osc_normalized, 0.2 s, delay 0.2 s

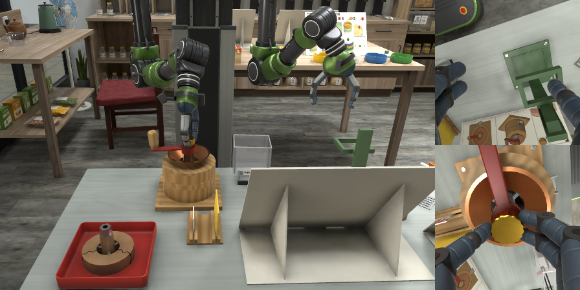R 459 -56 922, 0 1 -100, -98 19 0, 27, tips 0 -24 145, 12 21 146, -12 20 147. L 364 382 999, 0 -1 -100, 40 92 -1, 92, tips 0 55 146, 12 -54 147, -12 -54 147. Base. Camera 1419 -37 1356, -90 6 -43, 6 100 1

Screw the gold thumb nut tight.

[0.001, 0.000, 0.006, 0.004, -0.001, -0.337, 0.81, 0.000, -0.024, 0.013, 0.000, 0.013, 0.007, 0.000, 0.020, 0.006, 0.000, 0.000, 0.000, 0.000, 0.000, 0.000, -0.46, 0.000, 0.000, 0.000, 0.000, 0.000, 0.000, 0.000, 0.000, 0.000, 0.000, 0.000, 0.000]
